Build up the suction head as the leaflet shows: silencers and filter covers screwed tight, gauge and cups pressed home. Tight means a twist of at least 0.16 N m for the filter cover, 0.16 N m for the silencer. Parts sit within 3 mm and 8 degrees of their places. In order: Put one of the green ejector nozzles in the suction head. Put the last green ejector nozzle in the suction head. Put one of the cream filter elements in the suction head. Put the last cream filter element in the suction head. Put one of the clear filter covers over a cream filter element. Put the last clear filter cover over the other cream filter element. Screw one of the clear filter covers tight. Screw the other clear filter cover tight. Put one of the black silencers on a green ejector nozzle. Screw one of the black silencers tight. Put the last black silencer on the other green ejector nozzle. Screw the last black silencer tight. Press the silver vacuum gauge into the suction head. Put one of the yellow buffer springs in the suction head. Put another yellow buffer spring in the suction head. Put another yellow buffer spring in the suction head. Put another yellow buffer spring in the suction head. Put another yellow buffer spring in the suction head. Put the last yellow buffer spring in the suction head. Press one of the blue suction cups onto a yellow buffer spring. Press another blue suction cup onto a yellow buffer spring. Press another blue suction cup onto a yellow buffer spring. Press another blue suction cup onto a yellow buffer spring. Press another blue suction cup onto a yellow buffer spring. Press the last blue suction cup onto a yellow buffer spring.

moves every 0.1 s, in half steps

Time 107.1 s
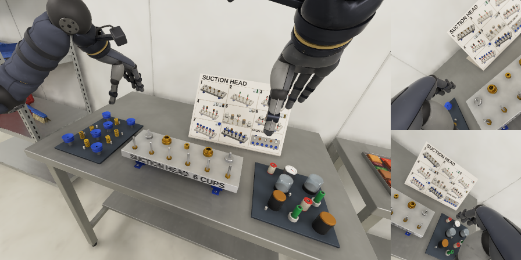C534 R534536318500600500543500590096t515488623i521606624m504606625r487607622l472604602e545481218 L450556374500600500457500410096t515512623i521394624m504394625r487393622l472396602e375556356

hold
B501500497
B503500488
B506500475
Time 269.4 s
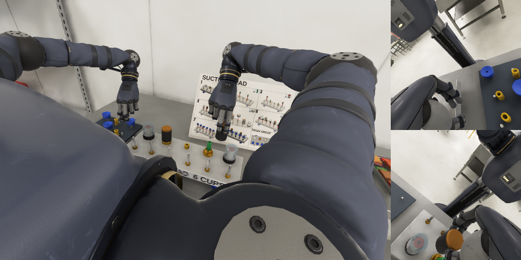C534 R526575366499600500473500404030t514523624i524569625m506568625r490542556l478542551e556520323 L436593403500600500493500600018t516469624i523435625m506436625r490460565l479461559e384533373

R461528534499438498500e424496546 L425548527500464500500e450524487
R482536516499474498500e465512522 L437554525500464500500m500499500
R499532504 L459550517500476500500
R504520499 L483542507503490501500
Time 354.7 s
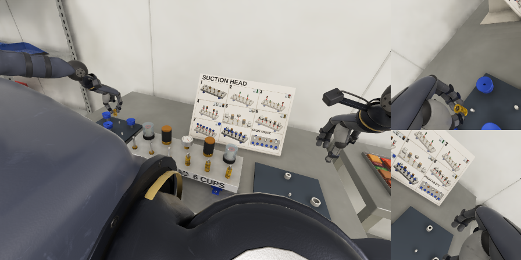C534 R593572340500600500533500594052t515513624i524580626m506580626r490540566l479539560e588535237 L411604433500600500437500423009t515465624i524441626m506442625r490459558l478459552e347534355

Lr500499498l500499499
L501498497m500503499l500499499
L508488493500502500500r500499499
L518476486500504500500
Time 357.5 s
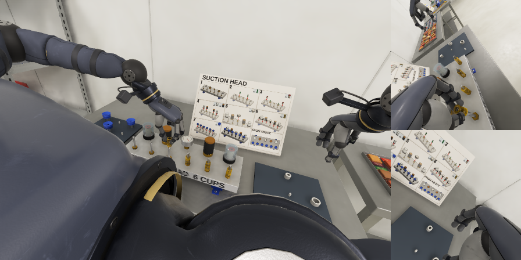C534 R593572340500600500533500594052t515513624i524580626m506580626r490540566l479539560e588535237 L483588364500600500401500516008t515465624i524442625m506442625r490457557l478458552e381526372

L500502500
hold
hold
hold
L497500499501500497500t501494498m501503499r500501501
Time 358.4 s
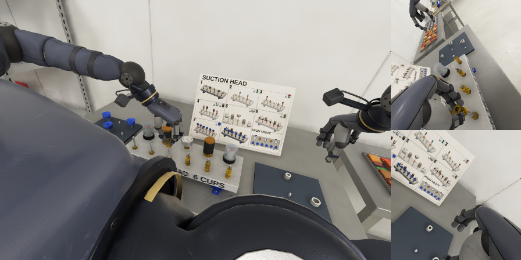C534 R593572340500600500533500594052t515513624i524580626m506580626r490540566l479539560e588535237 L482590364502600502401501516008t515465624i524442625m507442625r490458558l479458552e380527371

L500506500
L500508500t501493498r500500499
L499508498
L499506498
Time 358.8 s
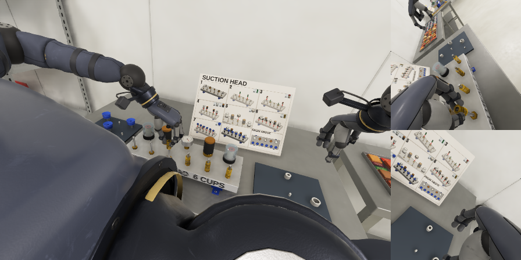C534 R593572340500600500533500594052t515513624i524580626m506580626r490540566l479539560e588535237 L482591364502600502401501516008t515465624i524442625m507442625r490458557l479458552e380528372

Lt501492498r500499499l500500499
hold
L500500500i498505499
L500502500m499503498
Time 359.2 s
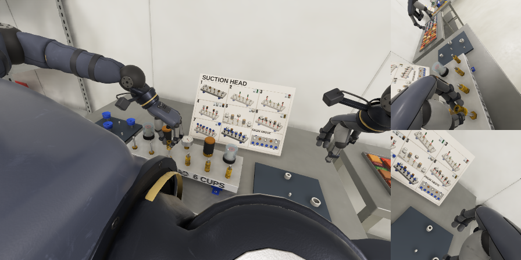C534 R593572340500600500533500594052t515513624i524580626m506580626r490540566l479539560e588535237 L482592363502600502401501516008t516465624i524442625m507442625r490457556l478458551e380528372

L500510500
L500520500t501491497e503502501
L500532500m500503499
L500540500r500500499
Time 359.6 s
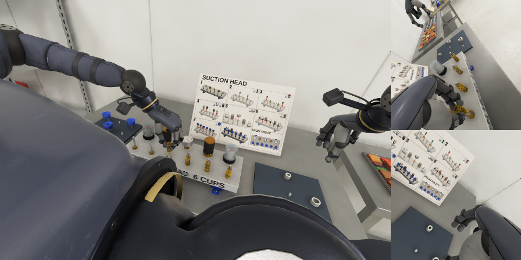C534 R593572340500600500533500594052t515513624i524580626m506580626r490540566l479539560e588535237 L482596363502600502401501516008t515465624i523441626m506442625r490457556l478458551e381529372

L498538501i499506498
L500526500t501494498i499504498
L500512500t500498499i500502499m500501499r500500501
Lt500501500i500499500m500499500
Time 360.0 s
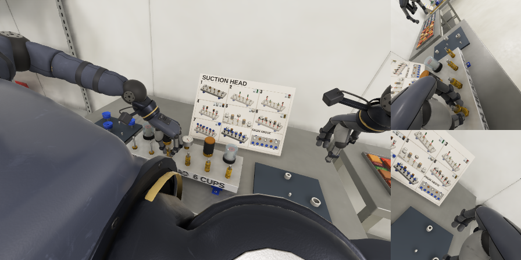C534 R593572340500600500533500594052t515513624i524580626m506580626r490540566l479539560e588535237 L482602363502600502401501516009t515466624i523442625m506442625r490457556l478458551e382533372

Lt500502500i500497500m500497500
Lt500503500i500496500m500496500
Lt500504500i500496500m500496500
Lt500505500i500494500m500495500r500502503l500501504
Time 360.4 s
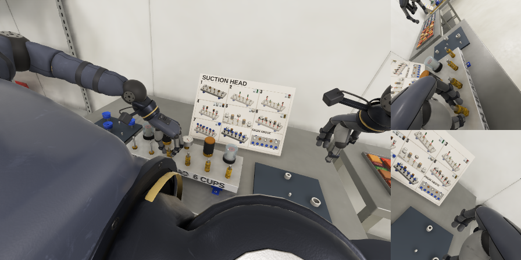C534 R593572340500600500533500594052t515513624i524580626m506580626r490540566l479539560e588535237 L482602363502600502401501516016t515469624i524437625m506438625r490457557l478458551e381532372

Li500496500r500501503l500501503
Lr500503504l501502506
Lr500501506
Ll500500503
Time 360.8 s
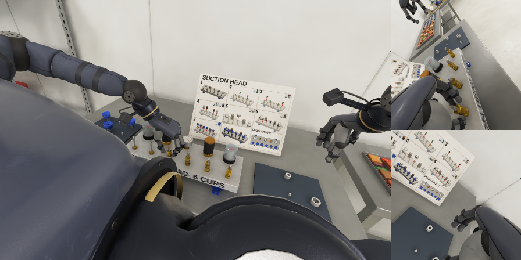C534 R593572340500600500533500594052t515513624i524580626m506580626r490540566l479539560e588535237 L482602363502600502401501516023t515472624i524434625m506434625r490460562l479461557e381532372

Ll500500502
L498496501r500500502
L498480501
L500460500
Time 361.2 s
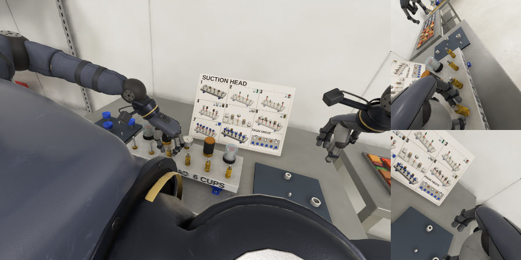C534 R593572340500600500533500594052t515513624i524580626m506580626r490540566l479539560e588535237 L482600364502600502401501516023t515472624i524434625m506434625r490460566l478461559e381532372

L499436498l500500501e490464495
L491420499e482460491
L468430506e457474484
L438452516e438490476
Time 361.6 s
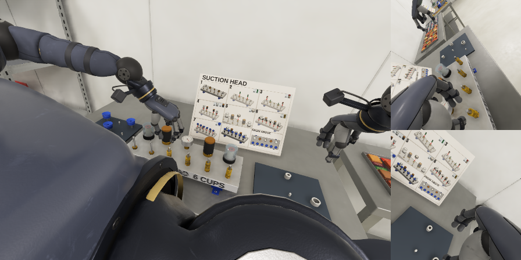C534 R593572340500600500533500594052t515513624i524580626m506580626r490540566l479539560e588535237 L479585364502600503401501516023t515472624i524434625m506434625r490460566l478461560e376525370

L412476526e417502466
L397496531e406516457
L393508533498500501500e406524451
L396514529e416524447
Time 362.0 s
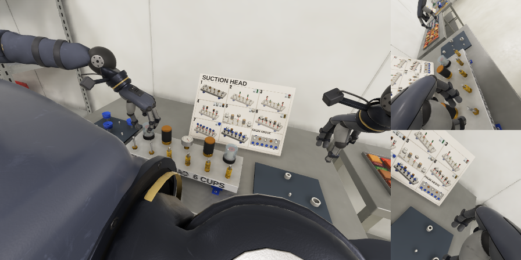C534 R592572340500600500533500594052t515513624i524580626m506580626r490540566l479539560e588535237 L458583371502600502401502516023t515472624i524434625m506434625r490460566l478461560e357528361

L398520529499502503500e428522448
L400524530
L399526533499500503500
L397530531
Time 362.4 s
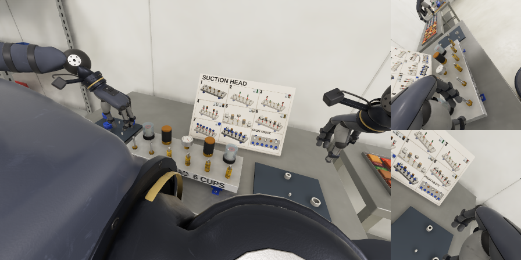C534 R593572340500600500533500594052t515513624i524580626m506580626r490540566l479539560e588535237 L436588377501600502401501516023t515472624i524434625m506434625r490460566l478461560e341533349

L396534530
L396538530499500503500
L396540529
L402542530499500503500
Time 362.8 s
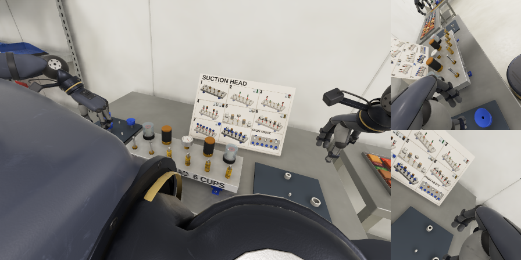C534 R593572340500600500533500594052t515513624i524580626m506580626r490540566l479539560e588535237 L413596384501600501401501516023t515472624i524434625m506434625r490460566l478461560e332537338

L412548528
L425552527
L451548516
L478538505
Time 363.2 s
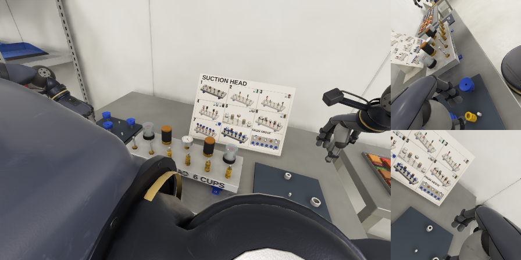C534 R592572340500600500533500594052t515513624i524580626m506580626r490540566l479539560e588535237 L398606389500600500401500516024t515472624i524434625m506434625r490460566l478461560e330539334

L494522502e502498508
hold
L500498500500500500500
L499500498
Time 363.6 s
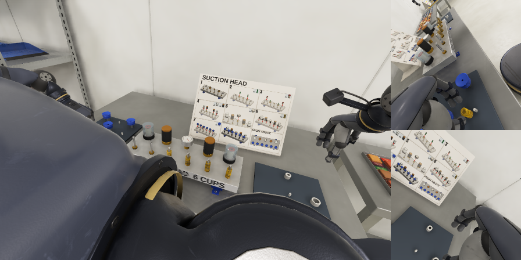C534 R593572340500600500533500594052t515513624i524580626m506580626r490540566l479539560e588535237 L397609389500600500401500516024t515472624i524434625m506434625r490460566l478461560e330539335

L500502500
L502512499
L504524499
L503532501
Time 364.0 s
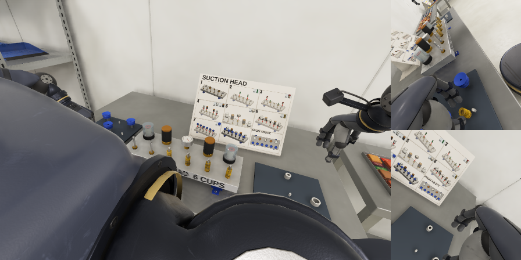C534 R593572340500600500533500594052t515513624i524580626m506580626r490540566l479539560e588535237 L397612389500600500401500516024t515472624i524434625m506434625r490460566l478461560e331539335

L501530502
L500518500
hold
hold
Lt500497500i500504500m500503500
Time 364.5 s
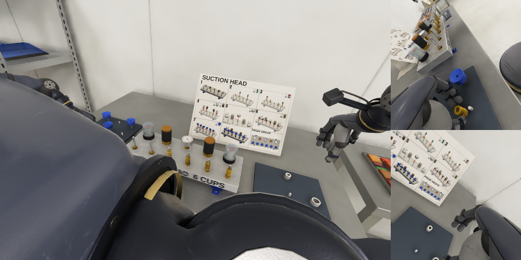C534 R593572340500600500533500594052t515513624i524580626m506580626r490540566l479539560e588535237 L397616389500600500401500516024t515472624i524434625m506434625r490460566l478461560e332540337

Lt500496500i500505500m500504500
Li500505500
Lt500497500i500505500m500504500
Lt500497500i500505500m500504500
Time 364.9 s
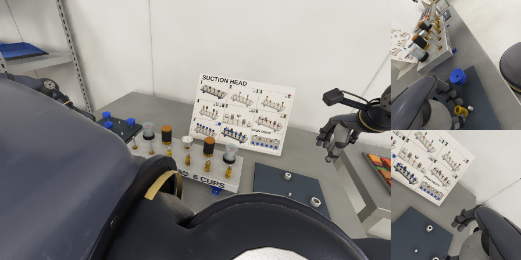C534 R593572340500600500533500594052t515513624i524580626m506580626r490540566l479539560e588535237 L397616389500600500401500516014t515468624i524439625m506438625r490460566l478461560e332540336

Lt500497501i500505500m500504501
Lt500496500i500506500m500504500
Lt500499500i500501500m501500500
Lt501494498i499502499m500501499r500500499l501500499
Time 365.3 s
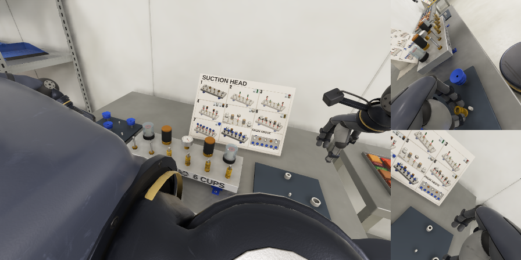C534 R593572340500600500533500594052t515513624i524580626m506580626r490540566l479539560e588535237 L397616389500600500401500516010t515468625i524443626m506442626r490460566l478461560e332540336

Lt501490497i499504498m500503498r500500497l501500497
L500498500t501490497i499505498
L499488498t501490497i499507498m500506498r500500497l501500497
L499476498r500500497l501500498
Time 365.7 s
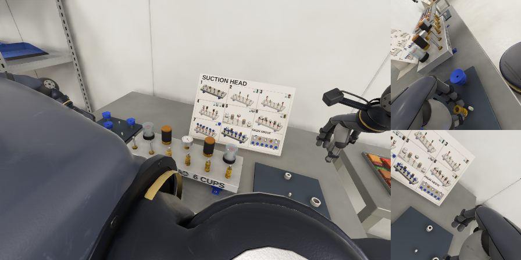C534 R593572340500600500533500594052t515513624i524580626m506580626r490540566l479539560e588535237 L397615389500600500401500516008t515466624i524443626m506441625r490460563l479461557e331540336

L500462500r500500497l500500498
L499450503r500500497l500500498
L499456503
L500468500t502490497r500499497l500499498
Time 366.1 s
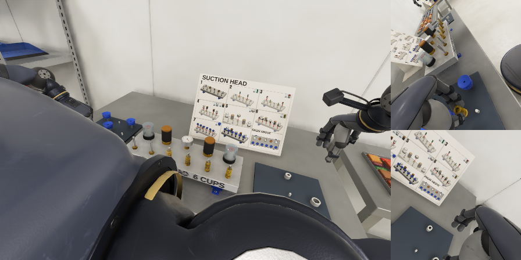C534 R593572340500600500533500594052t515513624i524580626m506580626r490540566l479539560e588535237 L397606389500600500401500516008t515466624i524444626m507442625r490460560l479461554e330538334

L502484499498500501500
hold
Lr499499498l500499498
hold
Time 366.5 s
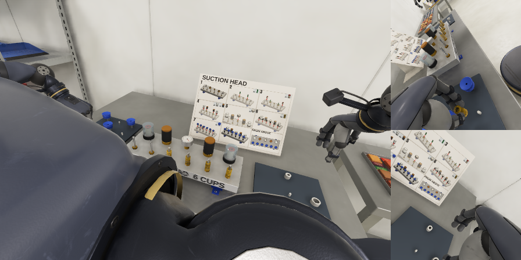C534 R593572340500600500533500594052t515513624i524580626m506580626r490540566l479539560e588535237 L397604389500600500401500516008t515466624i524444626m506442625r490459557l478459552e330538334

L502498499
L510484497r500498499
L523470493
L550456486500496500500
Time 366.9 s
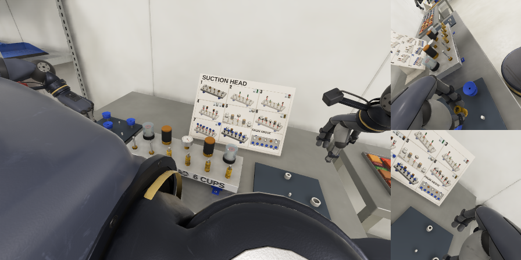C534 R592572340500600500533500594052t515513624i524580626m506580626r490540566l479539560e588535237 L401600388500600500401500516008t515466624i524444626m506442625r490457556l478459551e330538334

L577448479500494500500
Re500502500 L594452474500492500500e517484528
L600460472500492500500e524480536
L600466472500492500500
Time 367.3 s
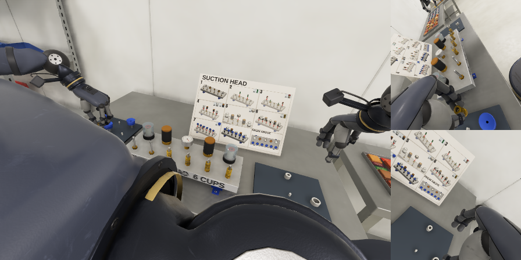C534 R593572340500600500533500594052t515513624i524580626m506580626r490540566l479539560e588535237 L421590382499600500401499510008t515466624i524444626m506442625r490457556l478459551e334535340

L600472472499492498500
L601476469499492498500
L603480469500492500500e551480555
L604482470502492499500e560472556
